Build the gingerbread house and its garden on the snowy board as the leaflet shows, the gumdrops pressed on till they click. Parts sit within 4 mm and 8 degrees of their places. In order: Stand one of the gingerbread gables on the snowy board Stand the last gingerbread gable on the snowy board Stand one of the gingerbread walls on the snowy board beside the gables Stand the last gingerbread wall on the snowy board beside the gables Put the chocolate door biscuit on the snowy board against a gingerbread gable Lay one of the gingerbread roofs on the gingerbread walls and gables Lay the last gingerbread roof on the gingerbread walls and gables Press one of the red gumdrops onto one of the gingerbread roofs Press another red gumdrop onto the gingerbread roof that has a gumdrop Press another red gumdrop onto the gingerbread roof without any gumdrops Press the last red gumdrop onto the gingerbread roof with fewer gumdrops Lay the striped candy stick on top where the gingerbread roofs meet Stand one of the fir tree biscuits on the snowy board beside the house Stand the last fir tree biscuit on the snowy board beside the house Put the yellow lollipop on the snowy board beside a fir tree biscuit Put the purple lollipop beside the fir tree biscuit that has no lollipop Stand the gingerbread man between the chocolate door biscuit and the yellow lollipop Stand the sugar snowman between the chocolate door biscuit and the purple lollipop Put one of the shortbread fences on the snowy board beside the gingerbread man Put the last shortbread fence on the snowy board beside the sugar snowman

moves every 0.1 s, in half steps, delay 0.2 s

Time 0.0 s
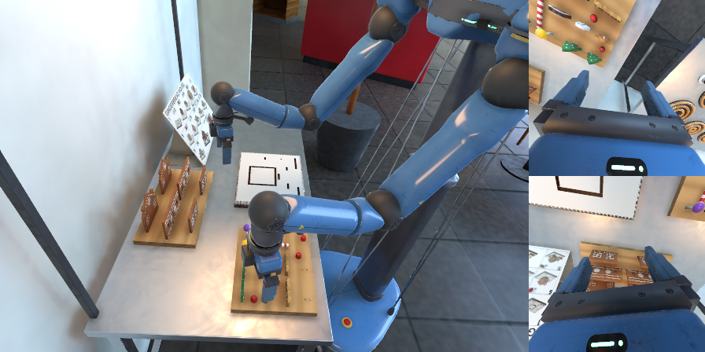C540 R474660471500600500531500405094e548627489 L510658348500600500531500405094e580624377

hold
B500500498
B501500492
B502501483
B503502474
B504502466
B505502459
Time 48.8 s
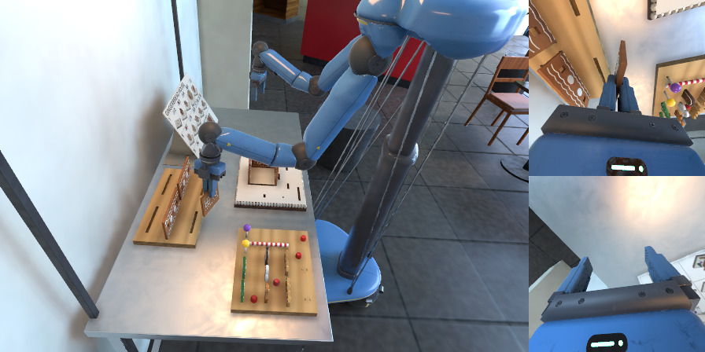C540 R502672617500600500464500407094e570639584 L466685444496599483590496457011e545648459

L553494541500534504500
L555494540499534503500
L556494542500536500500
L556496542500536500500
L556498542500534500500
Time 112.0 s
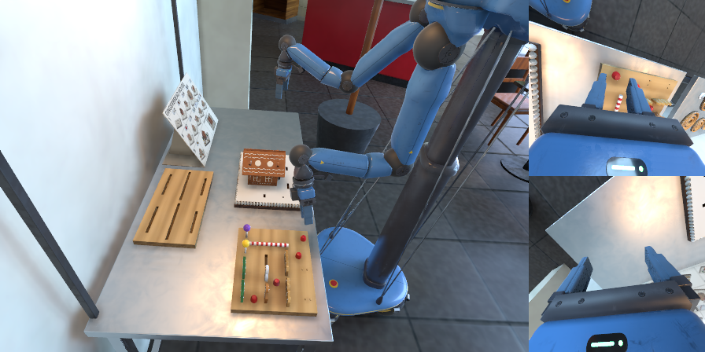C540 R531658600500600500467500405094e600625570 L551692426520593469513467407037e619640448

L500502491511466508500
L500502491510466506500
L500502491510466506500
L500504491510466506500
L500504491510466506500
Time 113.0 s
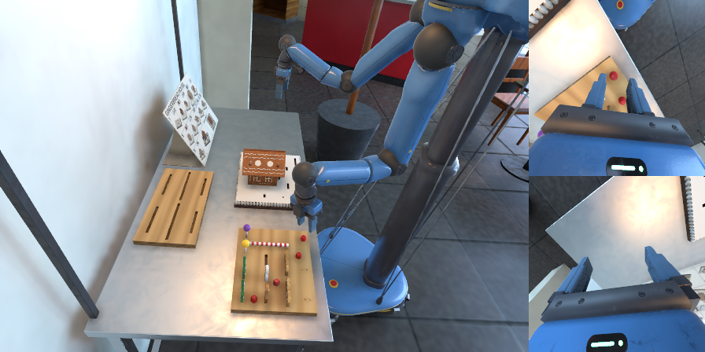C540 R531658600500600500467500405094e600625570 L550694421518598503573488432037e614640448

L498502492511466503500
L499502494511466503500
L499504494511468503500
L499508494510472502500
L500510496507476501500
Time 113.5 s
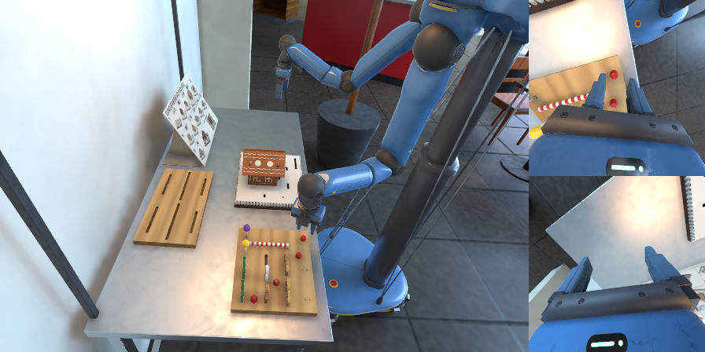C540 R531658600500600500467500405094e600625570 L550695419511598519591497459037e612640448

L500514500505484502500
L502518504503492501500
L502516504
hold
hold
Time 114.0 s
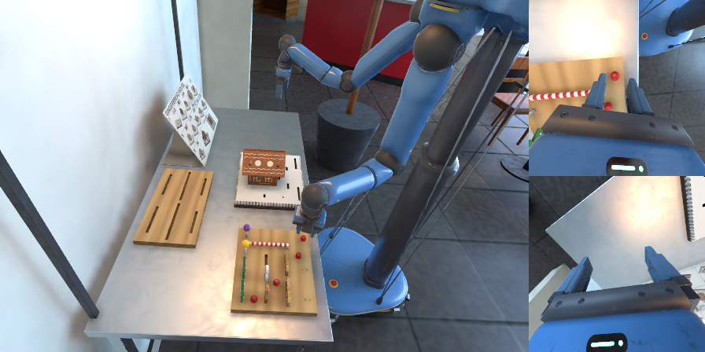C540 R531658600500600500467500405094e600625569 L550699418507596525597500475037e612640448

hold
L500500500
hold
L498504501
L498510501
L497518504500502500500
L499526507
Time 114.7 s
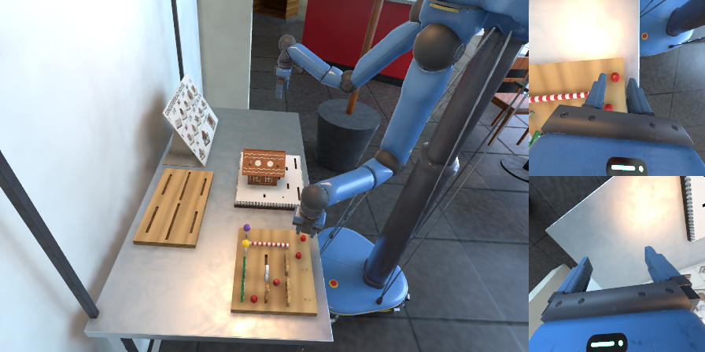C540 R531658600500600500467500405094e600625569 L549700419507597525597500475037e612640448

L501528506
L503526505
L502518504
L502512504
L499506503
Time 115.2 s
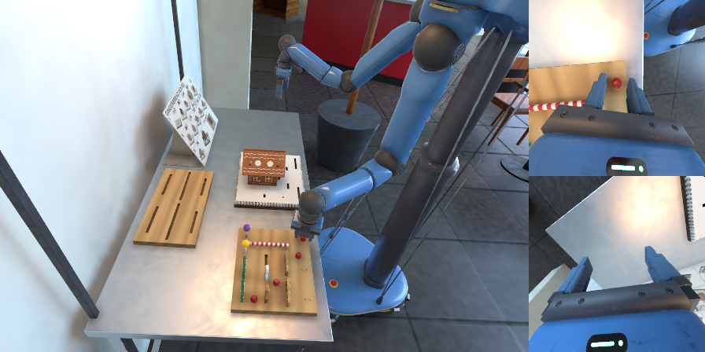C540 R531658600500600500467500405094e600625569 L549707420508596525596499474037e612640448

hold
L500500500
L502500499500500500462
hold
hold
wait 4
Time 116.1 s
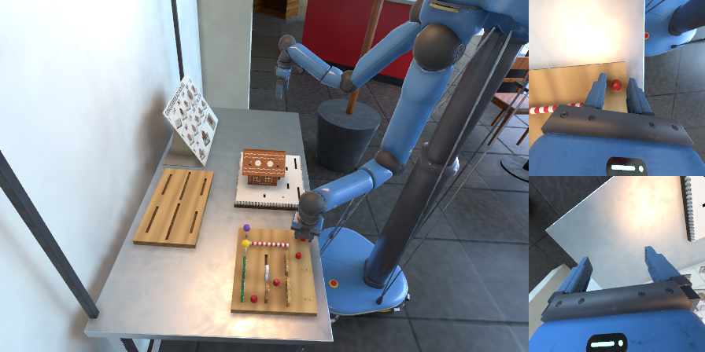C540 R531658600500600500467500405094e600625569 L550708420507597525596500474037e612640448

hold
hold
hold
L500498500
L500492500
L500482500
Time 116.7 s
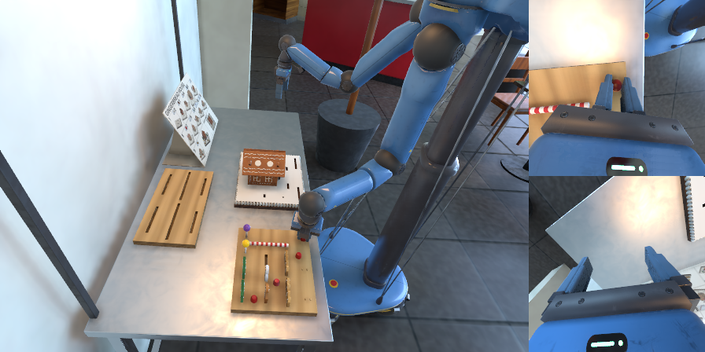C540 R531658600500600500467500405094e600625569 L550708421507597525596500474019e612640448

L497470506501502502500
L491460514505504504500
L484456533513508507500
L471452553520512508500
L459452569525514509500
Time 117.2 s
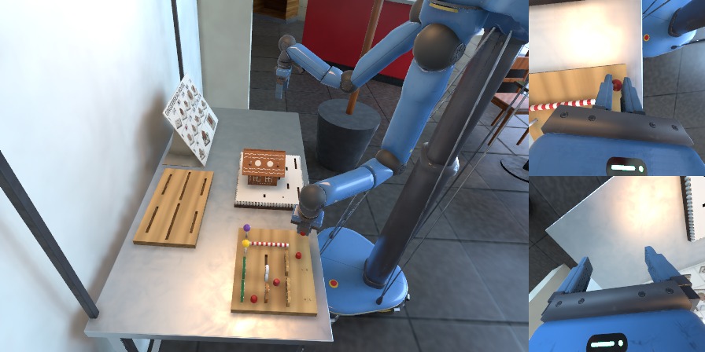C540 R531658600500600500467500405094e600625569 L548701423506596527596503472019e613640448

L454454580527516513500
L451456584528518515500
L450458587528516515500
L451458588527516513500
L451458588526516511500
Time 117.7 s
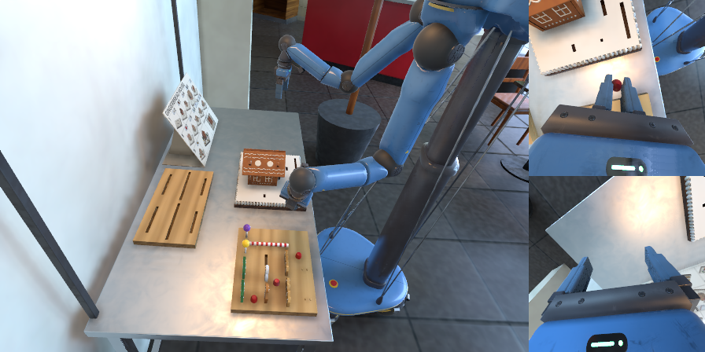C540 R531658600500600500467500405094e600625569 L537688444502588548589520460019e610640447

L453460588525518509500
L455460587526520507500
L461464581527522504500
L469468575525524500500
L475478565522522500500
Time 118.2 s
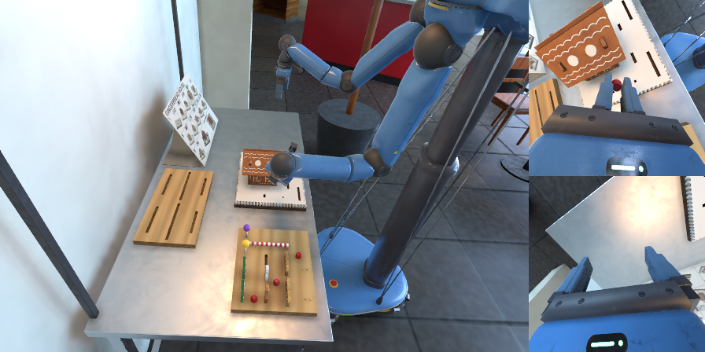C540 R531658600500600500467500405094e600625569 L524677468506574567579538452019e601640445

L481490555518518500500
L488504542511512499500
L496514531506506499500
L499516521
L501512511500500500500
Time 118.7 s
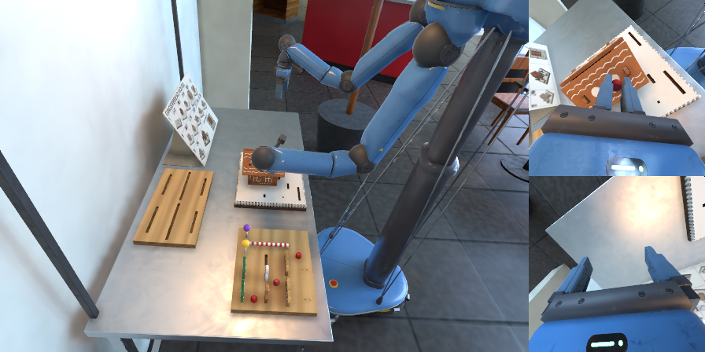C540 R531658600500600500467500405094e600625569 L519674484519562576571545446019e588637445

L500508504
L499504503
hold
hold
L499502503
L498506505498498501500
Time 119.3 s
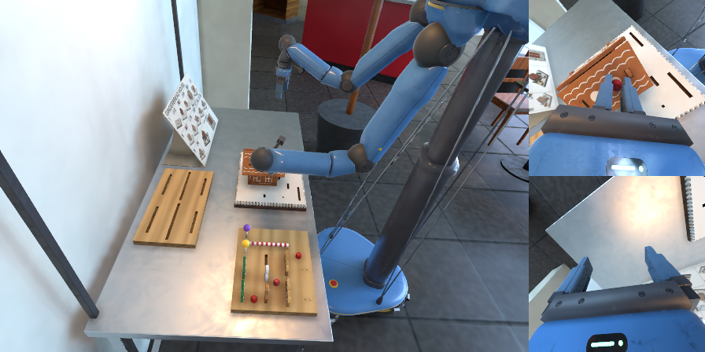C540 R531658600500600500467500405094e600625569 L519677486519562576571545446019e588637446

L499508507
L502508508
L500508509
L499508507
hold
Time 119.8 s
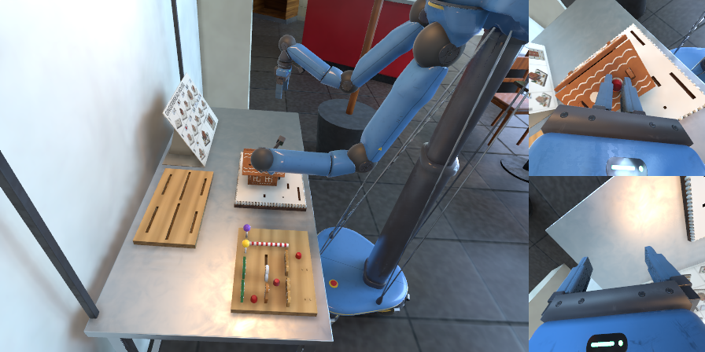C540 R531658600500600500467500405094e600625569 L519679488518563576571545446019e588637446

hold
L501502502
L500500500
hold
hold
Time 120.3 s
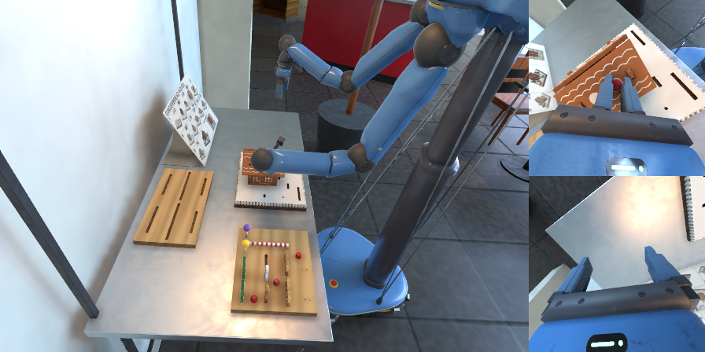C540 R531658600500600500467500405094e600625569 L519679488518563576571545446019e588637447

hold
L500498500500500500514
L500498500500500500511
hold
hold
L501498497
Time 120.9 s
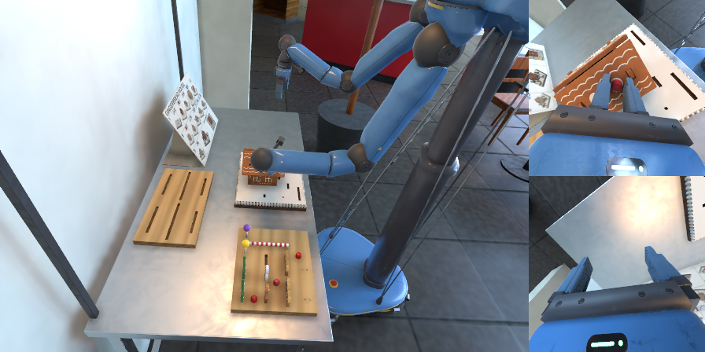C540 R531658600500600500467500405094e600625570 L519679488518563576571545446032e588637447

L500492491
L498484479
L494476467
L498480456496498505508
L502490443488498511500
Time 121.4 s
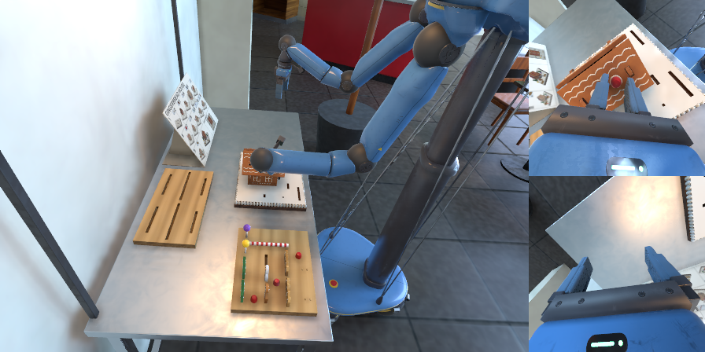C540 R531658600500600500467500405094e600625570 L518677485518563576571545446030e588637446

L510500432481496516500
L518506425476496519500
L522512421473496521500
L525518417472498519500
L528520411471498517500
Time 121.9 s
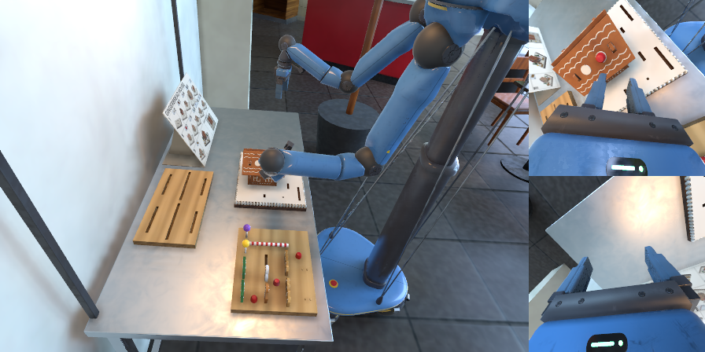C540 R531658600500600500467500405094e600625569 L520676467506575565566546441038e594638444

L531520407469500514500
L536522405470502511500
L538522404471504506500
L540520403471506501500
L541520405472506499500
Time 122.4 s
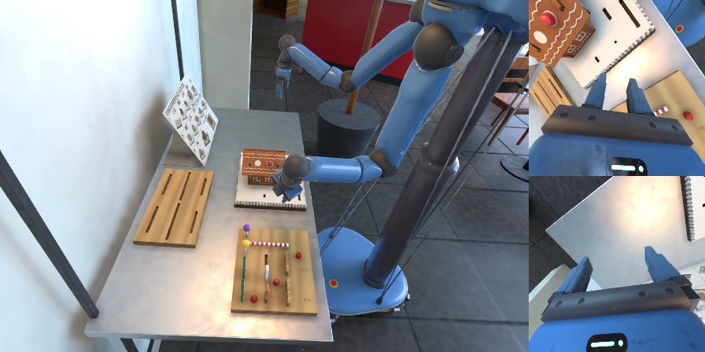C540 R531658600500600500467500405094e600625570 L529681441494590543560538430038e605640445

L539524405471508497500
L538530404469510496500
L535534407469510496500
L531536416470510495500
L526540432473508496500
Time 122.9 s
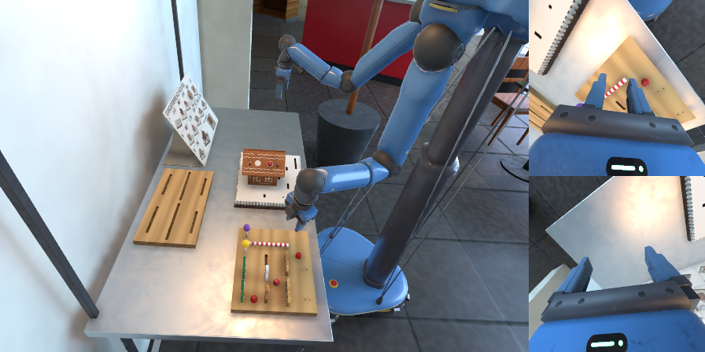C540 R531658600500600500467500405094e600625570 L539688415497598518555517418038e608640446

L516542453480506497500
L509538473487504498500
L503526489
L502516499
hold
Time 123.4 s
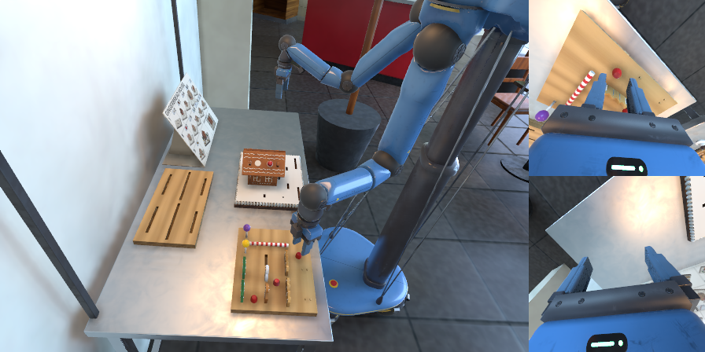C540 R531658600500600500467500405094e600625570 L544698401500600500550500414038e609640446

L500502500
hold
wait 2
L498504501
L497512499500502500500
L497522499
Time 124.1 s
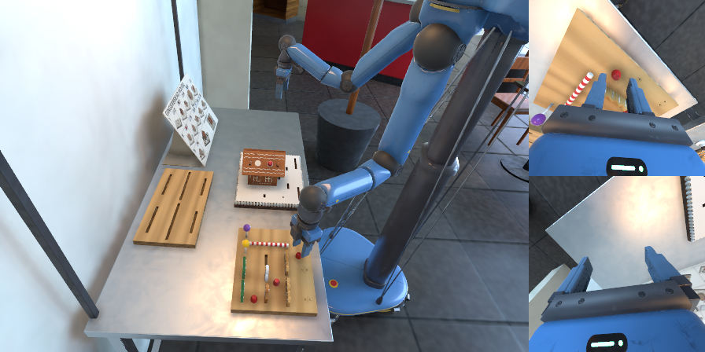C540 R531658600500600500467500405094e600625569 L544700401500600500550500414038e610640446

L497530499
L498530501
L500526500
L500518500
L500512500
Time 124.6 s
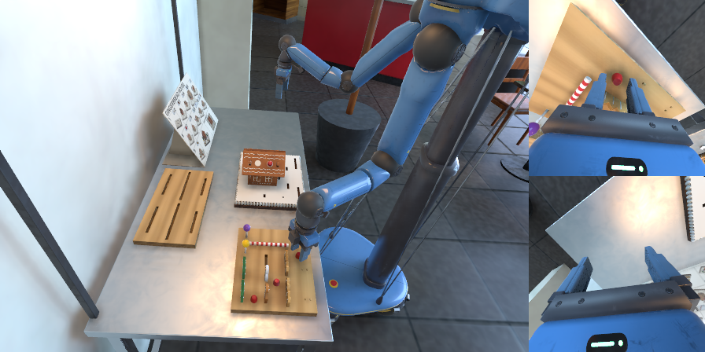C540 R531658600500600500467500405094e600625570 L543706401500600500550500413038e609640446

L500506500
hold
hold
L502500499500500500462
hold
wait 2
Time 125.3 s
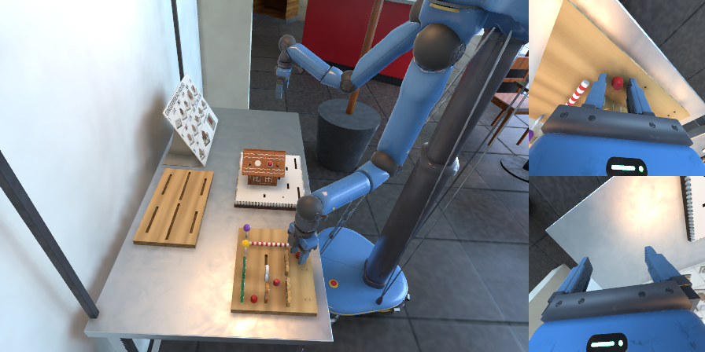C540 R531658600500600500467500405094e600625569 L543710401500600500550500413038e609640445

hold
hold
L500494500
L500486500
L498474505501500502500
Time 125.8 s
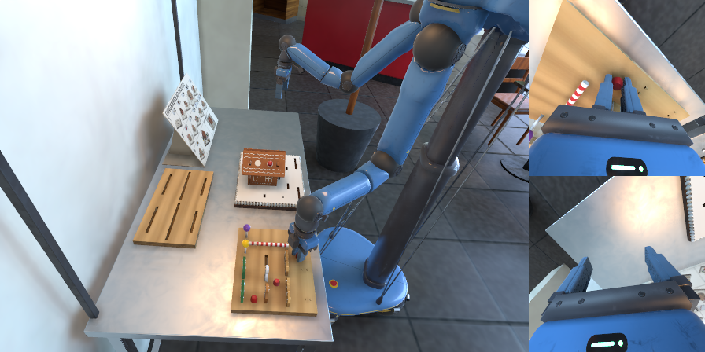C540 R531658600500600500467500405094e600625569 L543710401500600500550500413019e609640445

L495464512
L488456529506504503500
L479450551513508504500
L472448571516510505500
L463450585520512508500
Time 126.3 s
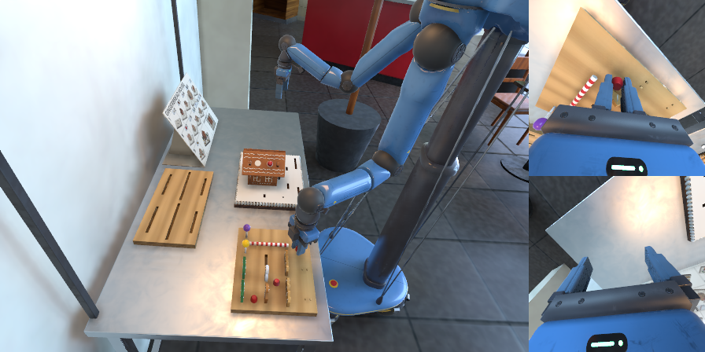C540 R531658600500600500467500405094e600625569 L542702404498600502549503413019e610640446

L459454591523512509500
L458456592523514509500
L456458593524516508500
L454462594524516508500
L452464595524516508500
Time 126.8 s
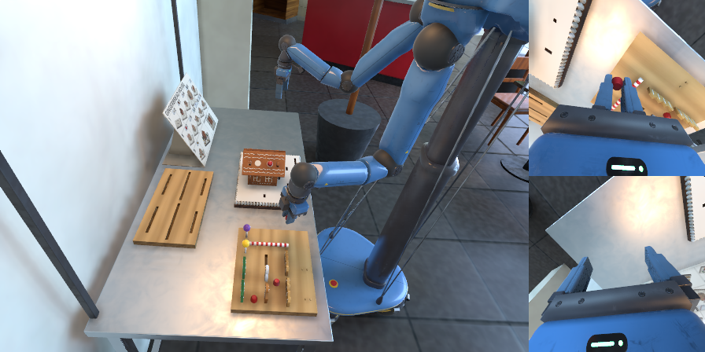C540 R531658600500600500467500405094e600625569 L532688427493598520538521410019e609640446

L451466596524518508500
L451470596523520506500
L452472595523520506500
L451476597526520507500
L451480597528520506500
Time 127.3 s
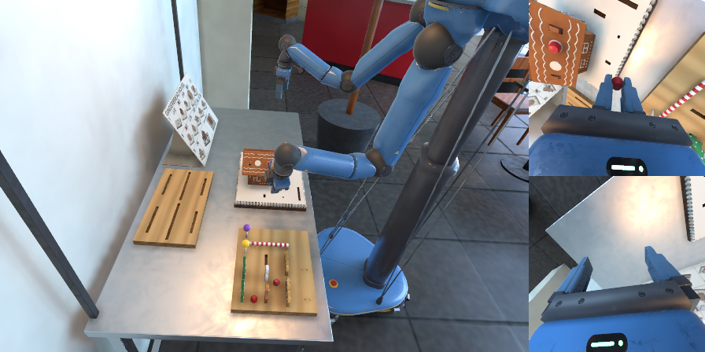C540 R531658600500600500467500405094e600625569 L520679453493591542520542412019e601640445

L457486590525520505500
L463496580521516505500
L475506565515510503500
L488514542507506501500
L495518525503502501500
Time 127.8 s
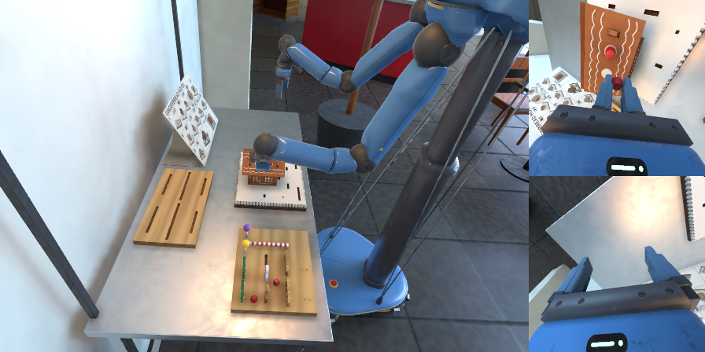C540 R531658600500600500467500405094e600625569 L508675479499579561503561421019e588637446

L498516517
L500510509
hold
L500502500
hold
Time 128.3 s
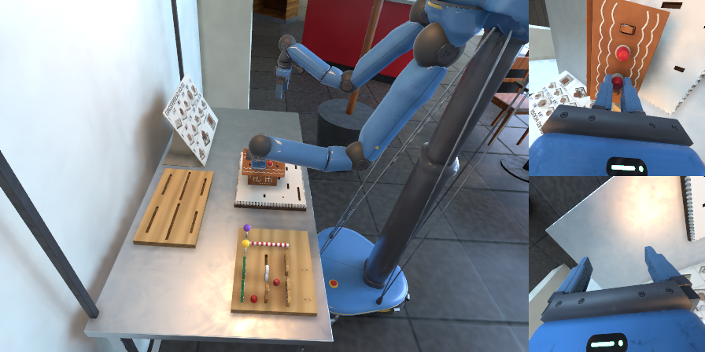C540 R531658600500600500467500405094e600625569 L506678486500577564500564423019e586637448

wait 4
L502498499
hold
hold
hold
L499502503
L498506505
L499508507
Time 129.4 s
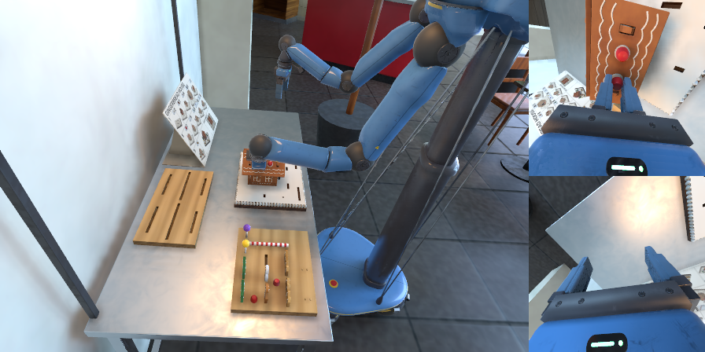C540 R531658600500600500467500405094e600625569 L506679486500577564500564423019e586637448

L500510509
L500508509
L501506506
L499504503
hold
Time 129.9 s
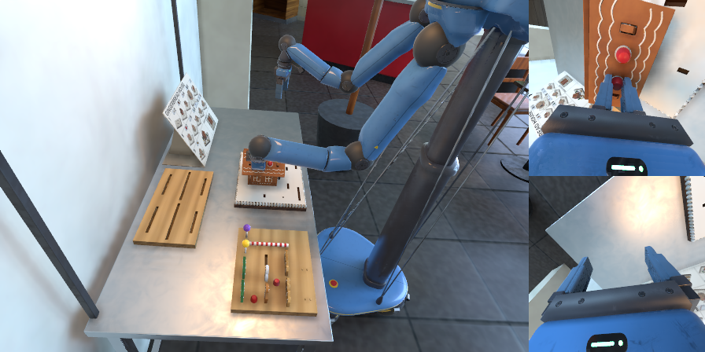C540 R531658600500600500467500405094e600625569 L506681488500577564500564423019e586637448

L500502500500500500500
L502500499
L502498499
hold
hold
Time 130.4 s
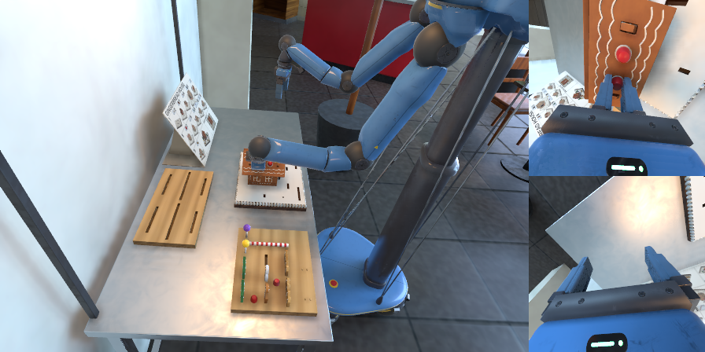C540 R531658600500600500467500405094e600625569 L506681488500576564500564424019e586637448

L502498499500500500514
L500498500500500500511
hold
hold
hold
hold
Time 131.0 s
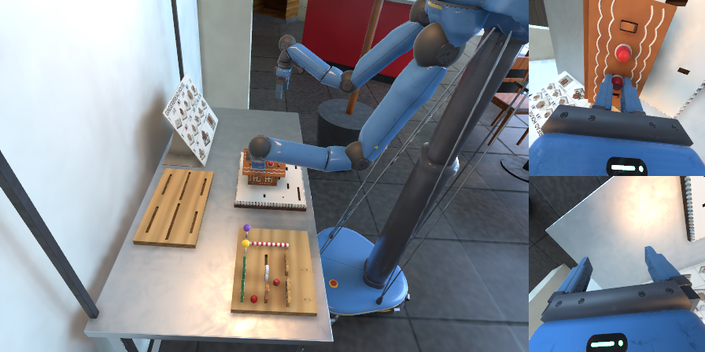C540 R531658600500600500467500405094e600625570 L506681488500577564500564423025e586637448

L502496495
L502490490
L501480481
L500470470
L504470451496500502508
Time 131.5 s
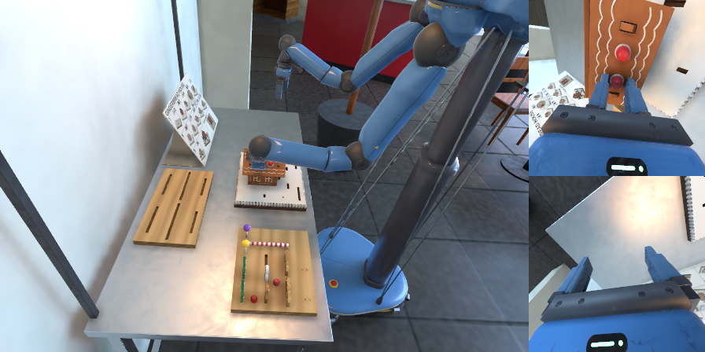C540 R531658600500600500467500405094e600625570 L506680487500577564500564423030e586637448

L510482427489498506500
L516494410485498506500
L521504401483498507500
L522512396480498506500
L522516394479498507500
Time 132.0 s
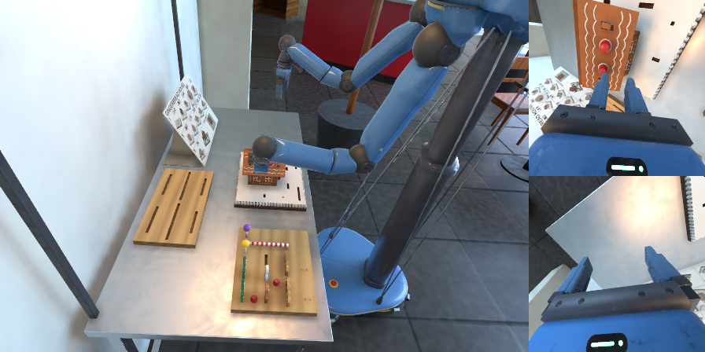C540 R531659600500600500467500405094e600625570 L508674471497581559499559419034e589637445

L522518394479498507500
L522520394480496506500
L522520394481496507500
L522520394480498506500
L522522396480498506500
